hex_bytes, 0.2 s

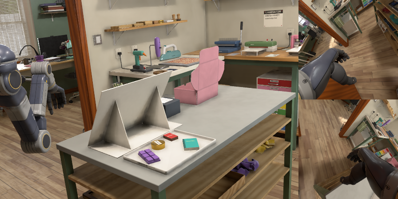R -486 399 1412, 0 100 0, 0 0 100, 70, tips 15 5 124, 21 89 125, 4 89 125, -13 90 122, -27 92 108. L -809 397 1481, 0 100 0, -41 0 -91, 69, tips 15 -5 125, 21 -89 126, 4 -89 125, -13 -90 122, -27 -90 109. Base. Camera 1385, -2 27 96, 100 9 0

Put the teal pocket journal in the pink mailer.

81581A80980080080045E8008008008008008008008008008008008008008008007E27F180E8008008004678008008008008008008008008008008008008008008007A97BB814
